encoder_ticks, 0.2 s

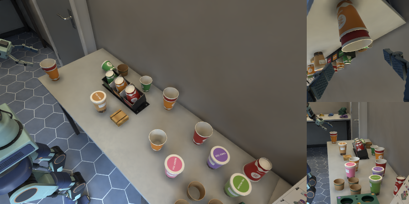R joints -80 63 -1 66 -52 89 -42, 347 478 190, 72 -51 -48, 61 79 6, 114. Torso joints 406. Base. Camera 175 -659 915, 49 40 -78, 69 -72 6
1136,2764,2032,2794,1458,3060,1575,114,406,0,0,2048

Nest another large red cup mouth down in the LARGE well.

1122,2852,2016,2707,1443,3113,1545,114,406,0,0,2048
